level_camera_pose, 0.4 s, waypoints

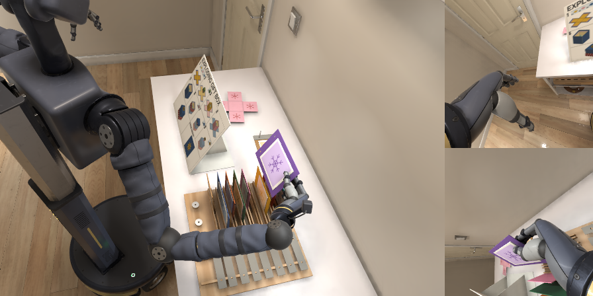R 249 743 501, -16 3 99, 87 47 13, 0, tips 14 41 124, 22 54 126, 6 53 125, -10 42 56, -22 41 51. L -501 659 1096, 0 100 0, -66 0 -75, 96, tips 15 12 123, 21 -106 124, 4 -106 125, -13 -107 122, -28 -104 102. Base. Camera 1002, 5 78 63, 100 -6 0
R562686375484503599587547513000t500500500i500500500m500500500r500500500l500500500 L375665524500600500434500425096t500500500i500500500m500500500r500500500l500500500 B500500500

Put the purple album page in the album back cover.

R568686382485504599575566508000t506537480i497479490m499484491r500501500
